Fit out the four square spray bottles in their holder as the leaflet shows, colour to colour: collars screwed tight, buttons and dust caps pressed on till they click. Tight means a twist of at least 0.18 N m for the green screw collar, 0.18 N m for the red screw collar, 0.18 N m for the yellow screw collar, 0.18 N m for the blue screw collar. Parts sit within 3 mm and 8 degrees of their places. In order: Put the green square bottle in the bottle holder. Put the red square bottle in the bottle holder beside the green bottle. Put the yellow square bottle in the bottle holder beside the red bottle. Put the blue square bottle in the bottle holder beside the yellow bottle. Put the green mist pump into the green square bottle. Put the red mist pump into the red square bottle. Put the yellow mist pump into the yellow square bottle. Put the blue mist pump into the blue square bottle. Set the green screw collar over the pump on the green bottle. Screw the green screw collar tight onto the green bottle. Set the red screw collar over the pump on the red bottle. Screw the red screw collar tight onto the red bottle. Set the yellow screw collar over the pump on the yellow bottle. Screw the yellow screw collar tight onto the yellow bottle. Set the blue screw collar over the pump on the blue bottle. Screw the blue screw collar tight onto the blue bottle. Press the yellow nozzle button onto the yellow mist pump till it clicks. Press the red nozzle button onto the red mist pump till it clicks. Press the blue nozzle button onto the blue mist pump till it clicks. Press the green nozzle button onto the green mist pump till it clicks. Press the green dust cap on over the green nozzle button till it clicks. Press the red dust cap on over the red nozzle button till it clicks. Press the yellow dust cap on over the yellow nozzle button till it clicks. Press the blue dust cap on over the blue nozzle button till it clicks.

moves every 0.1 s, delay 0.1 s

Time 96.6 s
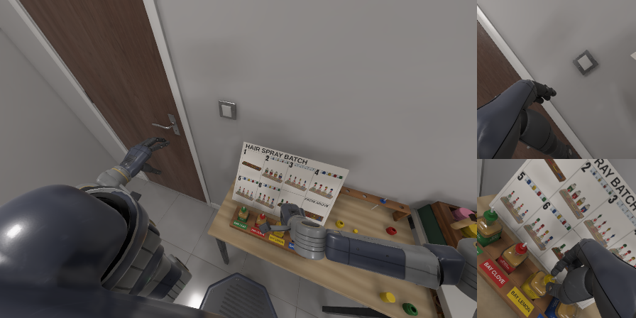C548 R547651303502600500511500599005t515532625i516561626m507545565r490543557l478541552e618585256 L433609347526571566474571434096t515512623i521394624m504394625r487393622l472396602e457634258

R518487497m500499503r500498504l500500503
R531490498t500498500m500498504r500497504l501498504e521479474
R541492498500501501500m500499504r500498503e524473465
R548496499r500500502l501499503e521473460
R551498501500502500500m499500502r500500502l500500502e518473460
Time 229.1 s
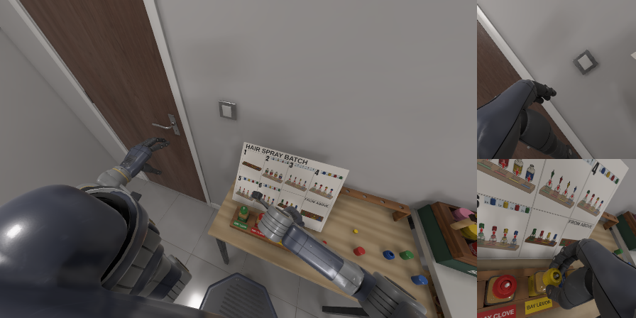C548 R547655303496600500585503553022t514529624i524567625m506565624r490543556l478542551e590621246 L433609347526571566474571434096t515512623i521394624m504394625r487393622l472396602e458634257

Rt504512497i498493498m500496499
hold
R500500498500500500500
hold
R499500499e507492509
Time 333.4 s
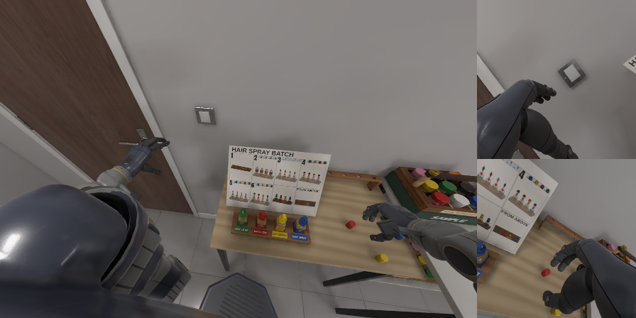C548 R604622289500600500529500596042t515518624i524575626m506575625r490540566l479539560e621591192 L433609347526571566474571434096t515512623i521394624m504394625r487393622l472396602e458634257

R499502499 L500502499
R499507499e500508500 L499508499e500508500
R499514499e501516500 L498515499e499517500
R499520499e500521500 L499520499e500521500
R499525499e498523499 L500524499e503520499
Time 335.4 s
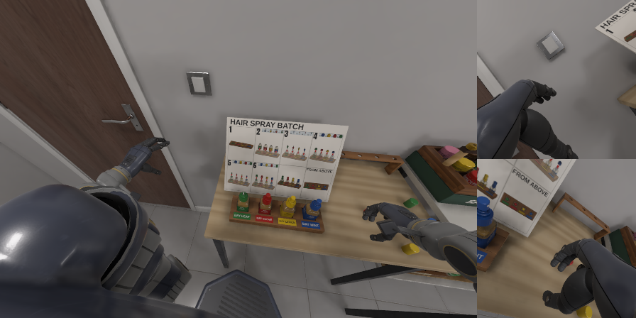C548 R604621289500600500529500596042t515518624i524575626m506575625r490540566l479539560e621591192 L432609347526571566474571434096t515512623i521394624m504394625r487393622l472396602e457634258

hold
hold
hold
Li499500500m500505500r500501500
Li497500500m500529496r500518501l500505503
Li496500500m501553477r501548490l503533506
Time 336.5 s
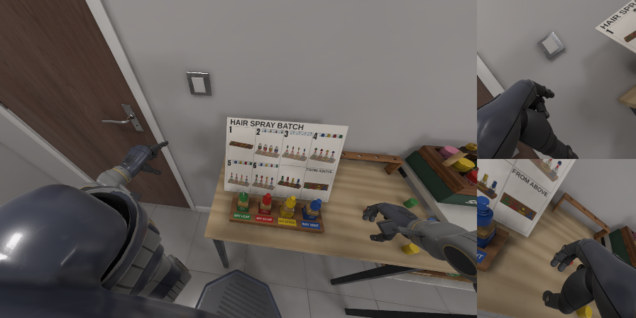C548 R604622289500600500529500596042t515518624i524575626m506575625r490540566l479539560e621591192 L432609347526571566474571434072t515512623i515396624m506456576r490460570l478462566e457634258

L501500500t500497501i500503501r501500497l501500496
L506503505501505503500t500489501i500511501
L512506511502510506500t500489501i500512501r500500499
L515509515502514508500t500488500i500511500
L515510515502516509500t500489500i500510500
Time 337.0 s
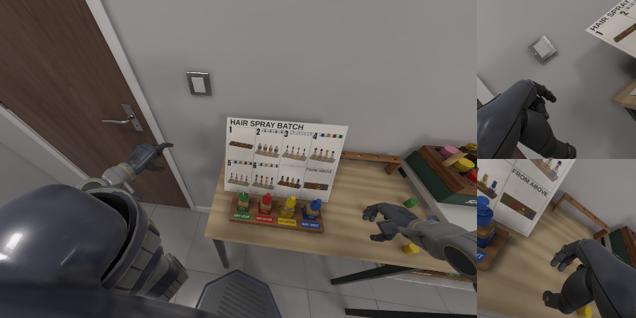C548 R604622289500600500529500596042t515518624i524575626m506575625r490540566l479539560e621591192 L436611350528571564463570439054t515501624i515408626m506457574r490460566l479461560e455634259

L516510515502516510500t500488500i500511500
L517510516503516510500t500487500i500511500e484497514
L516510516503516510500t500489500i500511500
L516510516502516510500t500490500i500512500
L517510516502515509500t500491500i500506500
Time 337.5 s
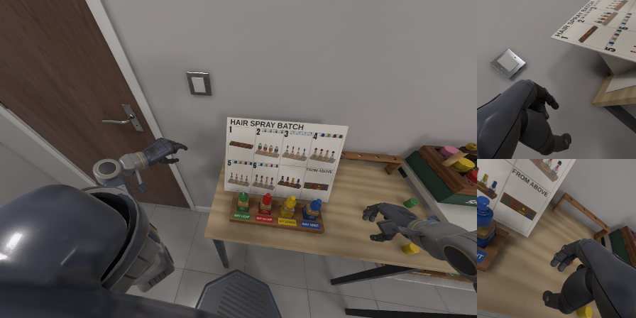C548 R604622289500600500529500596042t515518624i524575626m506575625r490540566l479539560e621591192 L445617359533575558434562458027t515483624i515425626m506457574r490460566l479461560e445632265

L518510515503516509500t500500499i500504499
L518509516503516510500t501488497i502516496m500500498r500500498l500499498
L518509518502516510500t500497500i500502500m500499500r501500500l500500499
L518509518502516510500t500490499i500508498m500500499r500500499l500500499
L518509517503515509500t499503501i498493501m500500501r500500501l500500501
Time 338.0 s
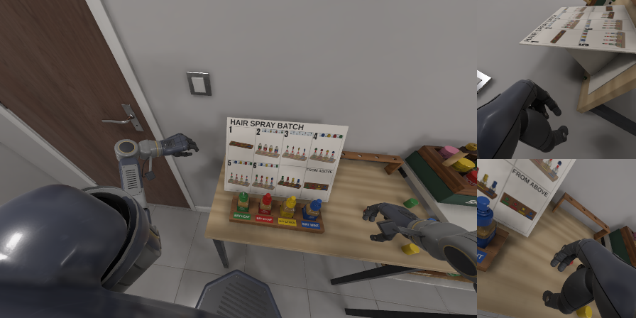C548 R604622289500600500529500596042t515518624i524575626m506575625r490540566l479539560e621591192 L456623369536579550414549484011t516473623i516437624m506456573r490460565l479461559e435627276

L519509515503515509500t500503501i499495501m500500501
L519508514503516510500
L520508514503516510500
L520509514502516510500
L521509514502516510500
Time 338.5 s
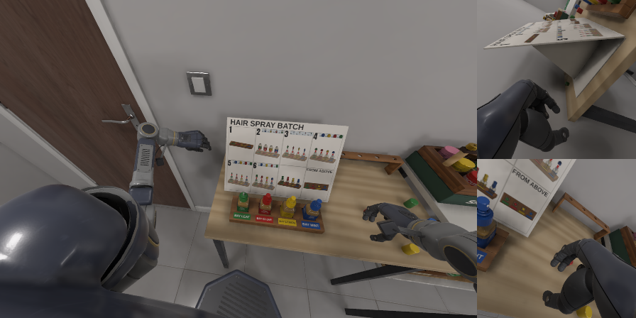C548 R604622289500600500529500596042t515518624i524575626m506575625r490540566l479539560e621591191 L466628377535583543406532514016t515475624i515432625m506456574r490460566l478461560e429619291

L521508513503515510500
L522507512503515509500e502479528
L523506512502516509500
L524506511502513508500
L526507510502510507500
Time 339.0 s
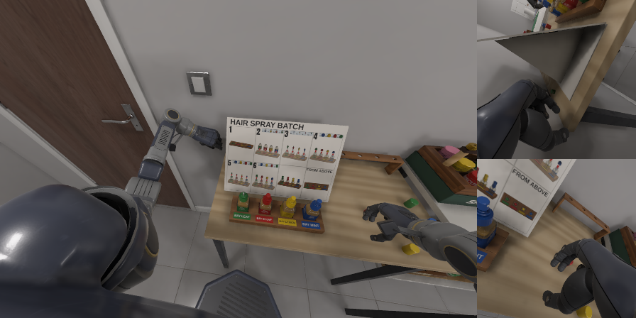C548 R604621289500600500529500596042t515518624i524575626m506575625r490540566l479539560e621591191 L478633385531588536411515543016t515475624i515432625m506456574r490460566l478461560e431607307

L524506507502506504500
L521503503
L512501500500500500500
L504499499
hold
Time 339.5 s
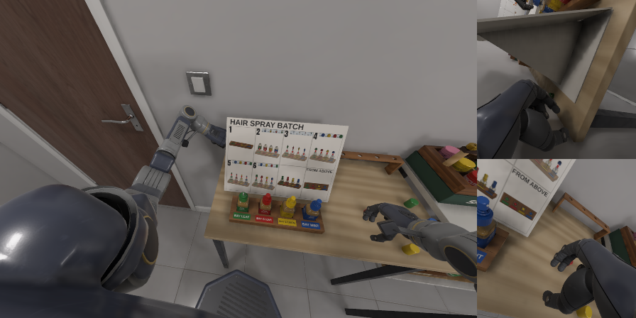C548 R604621289500600500529500596042t515518624i524575626m506575625r490540566l479539560e620591191 L488635388529589535413509549016t515475624i515432625m506456574r490460566l478461560e437603314

hold
L508499499
L517500499
L524500499501500501500
L527501500501500502500
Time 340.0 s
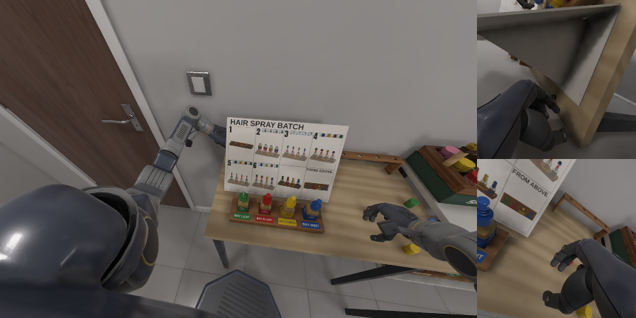C548 R604621289500600500529500596042t515518624i524575626m506575625r490540566l479539560e621591191 L494635388529589535413509549016t515475624i515432625m506456574r490460566l478461560e438603314

L528502498
L527502498501500501500
L527502498
L528500498
L528500498500500500500e512496506
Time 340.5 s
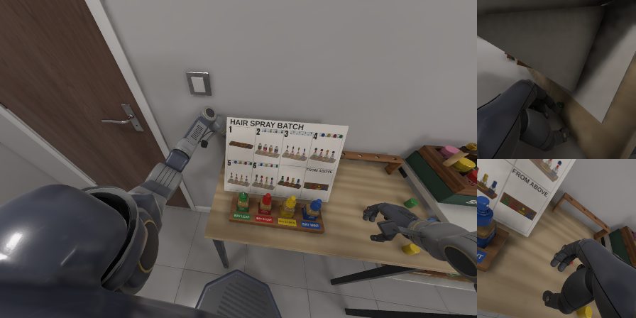C548 R604621289500600500529500596042t515518624i524575626m506575625r490540566l479539560e620591191 L509637388527589536413507549016t515475624i515432625m506456574r490460566l478461560e445604316

L528500497e512495506
L524500497
L518500496
L509500497
hold
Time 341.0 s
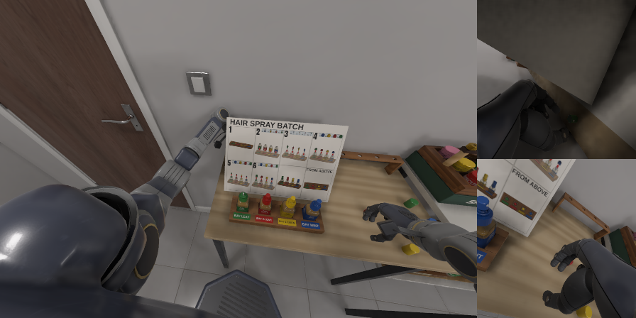C548 R604622289500600500529500596042t515518624i524575626m506575625r490540566l479539560e620591191 L522637387527589536413507550016t515475624i515432625m506456574r490460566l478461560e451602319

hold
hold
L500504498t500496499i500503499
L500509498t500492498i501507498m500500498r500500498l501500498
L499510498t500497500i500502500m499500500r499500500l501500500
L498508498t500495499i500504499m500500499r500500499l500500499
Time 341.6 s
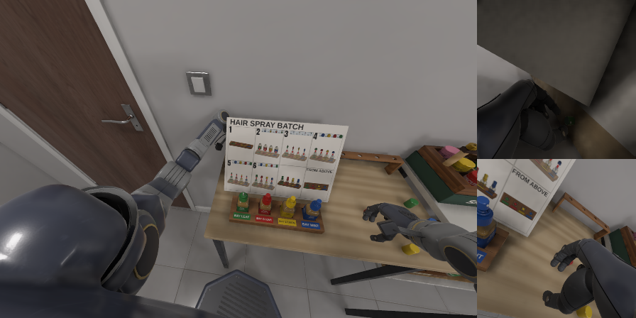C548 R604622289500600500529500596042t515518624i524575626m506575625r490540566l479539560e620591191 L522640386527589536413507549009t515470623i516437624m506456573r490460565l479461559e452603318

L498506498t501492498i501508498m500500497r500500497l500500497
L498504498t499503501i499497501m500500501r500500501l500500501
hold
Lt500508502i499492502r500500502l500500502
Lt500503500i500497500
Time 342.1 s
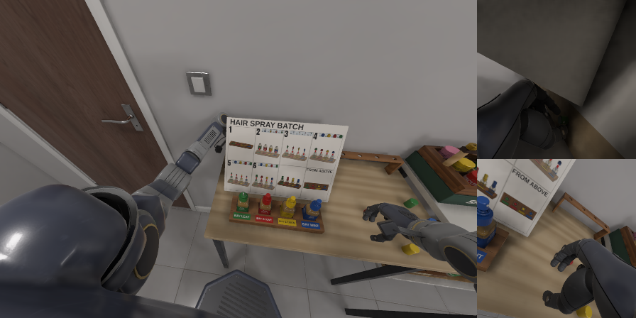C548 R604622289500600500529500596042t515518624i524575626m506575625r490540566l479539560e620591191 L522642386527589536413507549011t515471624i515435625m506457574r490460566l479461560e452605317

Lt500501500i500499500
Lt500494500i500505500
L500500499i500504500
L500501499t500495500i500505500
Lt500495500i500505500
L499501499t500496500i500505500
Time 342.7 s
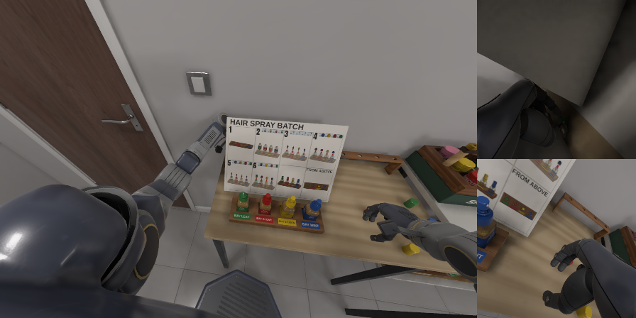C548 R604622289500600500529500596042t515518624i524575626m506575625r490540566l479539560e620591191 L522643386527589536413507549006t515468624i515437625m506456574r490460566l478461560e452605317

Lt500498500
Lt501496498i501505498m500500499
L499500499t501492497i501509497m500500497r500500497l501500497
Lt501490497i501510497
L499498499m500500497r500500497
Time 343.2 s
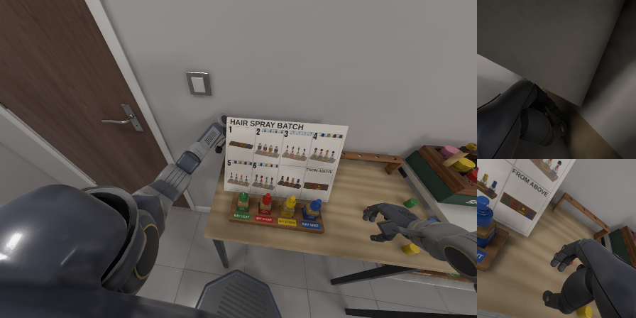C548 R604622289500600500529500596042t515518624i524575626m506575625r490540566l479539560e620591191 L522643386527589536413507549003t515466624i516440625m506456573r490460565l479461559e452605317

L497493500t501490497m500500497r500500497l501499497
L494487501m500500497
L491485502m500500497r500500497l500500498
L487487502m500500497r500499497l500500498
L479490502
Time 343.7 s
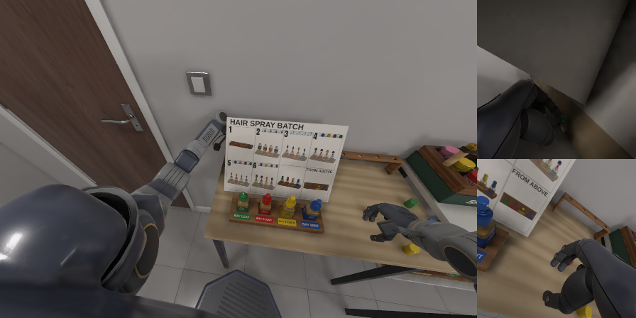C548 R604622289500600500529500596042t515518624i524575626m506575625r490540566l479539560e620591191 L520639387527589536413507549002t515466624i516441626m506456569r490460560l479460555e451604317

L472493502m500500497r500499498l500499498
L469496502
L468498502m500500497r500499498
L468498502e485496498
L467497501m500499498r499499499l500499499
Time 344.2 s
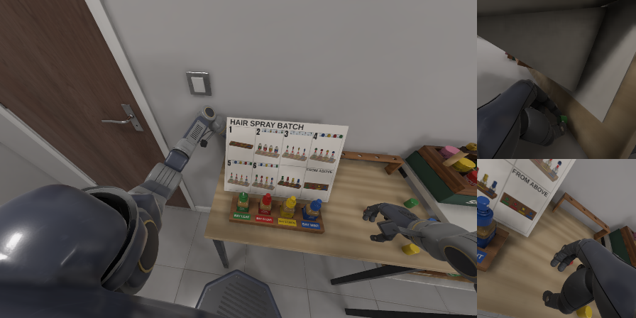C548 R604622289500600500529500596042t515518624i524575626m506575625r490540566l479539560e620591191 L505636388527589536413507549002t515465624i516441626m506456564r490459557l478459552e444604316

L461494497
L455492491
L454488484
L457484477
L465480467499501501500
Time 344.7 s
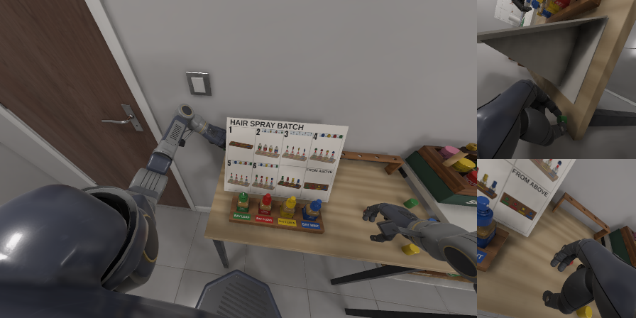C548 R604622289500600500529500596042t515518624i524575626m506575625r490540566l479539560e620591191 L483632385527589536413507549003t515465624i516441626m506455563r490458556l478458551e433605311

L473476459499503501500e479510477
L482474456500504500500e481508478
L489472455499504500500e479502480
L496472454499505500500e474495480
L501473452499506500500e470490480
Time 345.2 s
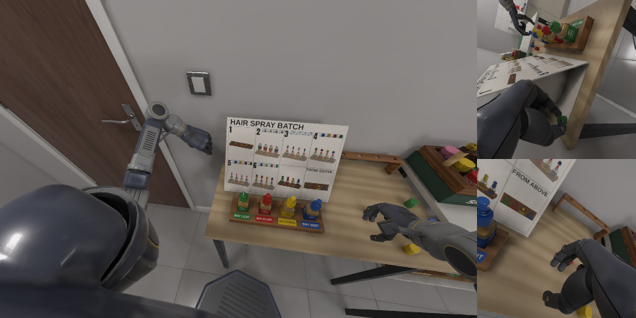C548 R604621289500600500529500596042t515518624i524575626m506575625r490540566l479539560e621591191 L470619364528589535416506553003t515465624i516441626m506455563r490458556l478458551e422609299

L507474453499506500500e471486482
L514475455499506499500e474483487
L522477458499506499500e485488494
L528481461499505500500e497495501
L532485463499504500500e504500505
